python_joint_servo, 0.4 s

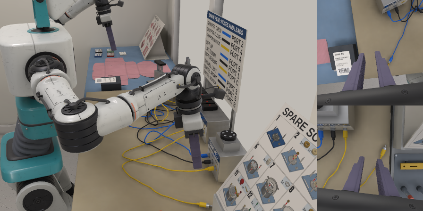R joints 97 89 -90 110 86 -89 44, 399 -480 972, 16 -6 -99, -40 -92 -1, 27. L joints 91 72 -59 113 99 -109 28, 405 349 1100, 18 -5 -98, -24 -97 0, 23. Torso joints 366. Base. Camera -2 -1102 1497, 37 82 -43, 91 -41 1
right.servo_j([1.687, 1.560, -1.568, 1.921, 1.499, -1.557, 0.770])
right.gripper.move(0.027)
left.servo_j([1.594, 1.264, -1.031, 1.979, 1.723, -1.910, 0.497])
left.gripper.move(0.023)
torso.move(0.366)
base.move(0.000, 0.000, 0.000)

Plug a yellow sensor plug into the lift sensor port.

right.servo_j([1.572, 1.577, -1.637, 1.809, 1.431, -1.408, 0.896])
